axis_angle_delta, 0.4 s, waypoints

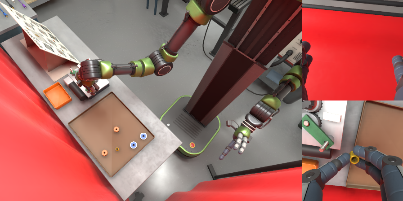R 539 -477 979, -1 5 -100, -20 98 5, 4, tips 0 -11 145, 12 9 146, -12 10 147. L 360 214 1069, 100 0 7, 7 0 -100, 126, tips 0 75 145, 12 -74 147, -12 -74 147. Base. Camera 721 22 1857, -36 -24 -90, -67 74 7

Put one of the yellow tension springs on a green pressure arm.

right position: -0.2 -5.6 0.6; rotation: 0.08 0.12 -0.99 0.5; gripper: 0.0; thumb: 0.0 0.7 -0.3; index: 0.0 -0.6 -0.2; middle: 0.0 -0.7 -0.3
left position: 0.0 0.0 0.0; rotation: -0.61 -0.72 0.35 0.1; index: 0.0 0.0 0.0; middle: 0.0 0.0 0.0
